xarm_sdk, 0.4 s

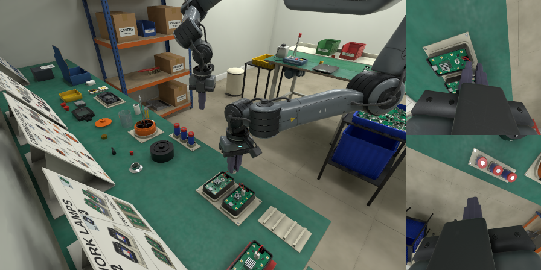R 293 -289 171, 1 0 -100, 58 -81 0, 0. L 394 -26 73, 1 -1 -100, -90 45 -1, 10. Base. Camera 825 291 575, -56 -60 -57, -73 68 0
right.set_servo_cartesian([293.2, -289.1, 170.8, 179.7, -0.2, 35.6])
right.set_gripper_position(0)
left.set_servo_cartesian([394.0, -26.3, 73.3, -179.4, -0.1, -116.4])
left.set_gripper_position(89)
base.move(0.0, 0.0, 0.0)

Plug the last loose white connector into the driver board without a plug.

right.set_servo_cartesian([293.3, -289.3, 170.9, 179.7, -0.2, 35.6])
left.set_servo_cartesian([407.7, -28.4, 71.2, -179.6, 6.6, -150.5])
left.set_gripper_position(50)
base.move(-0.1, 0.1, 0.0)
